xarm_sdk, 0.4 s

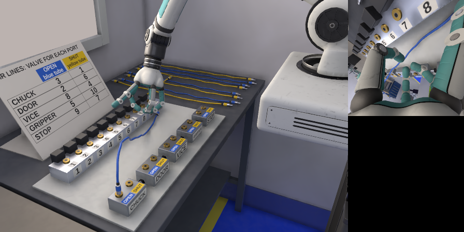R 591 -10 958, 1 43 -90, -100 2 0, 22, tips 0 -18 133, 113 -37 129, 11 15 133, -11 15 133, -112 -36 130. Base. Camera 56 757 1442, 42 -77 -47, -88 -47 -1
arm.set_servo_cartesian([591.0, -10.0, 957.6, -179.8, 25.7, -91.3])
arm.set_gripper_position(116)
arm.move_thumb(0.0, -18.5, 132.9)
arm.move_index(112.6, -36.6, 129.1)
arm.move_middle(10.9, 15.2, 132.9)
arm.move_ring(-11.3, 15.4, 132.7)
arm.move_little(-111.6, -36.0, 130.4)
base.move(0.0, 0.0, 0.0)

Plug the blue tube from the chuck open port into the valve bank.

arm.set_servo_cartesian([586.2, 1.3, 919.1, -180.2, 26.1, -91.4])
arm.set_gripper_position(151)
arm.move_thumb(0.0, -21.5, 132.9)
arm.move_index(112.7, -37.0, 128.9)
arm.move_middle(12.9, 18.2, 132.9)
arm.move_ring(-13.3, 17.4, 132.7)
arm.move_little(-113.0, -36.3, 128.9)
base.move(0.1, -0.1, 0.0)
